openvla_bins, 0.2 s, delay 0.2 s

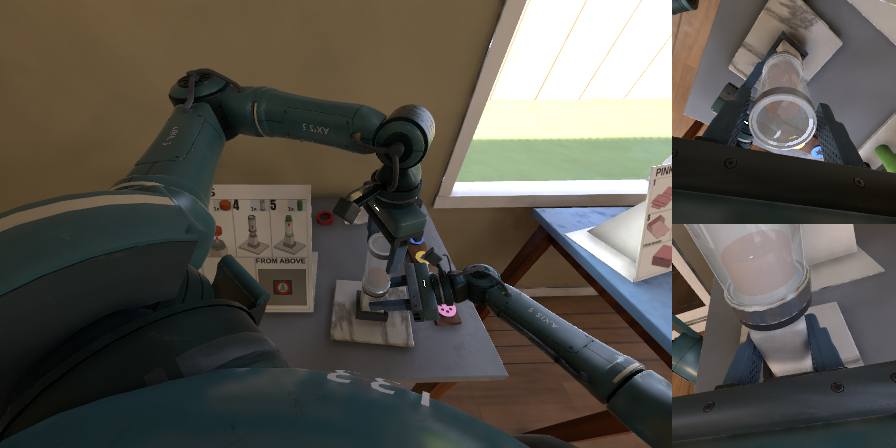R 86 157 518, -94 19 29, 9 -67 74, 40. L 83 50 424, 0 74 67, -34 -63 70, 63. Base. Head 43 42. Camera 538, 0 -74 -67

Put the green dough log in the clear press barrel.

128 128 128 128 128 128 143 130 102 131 128 123 121 144 128 128 128 128 128
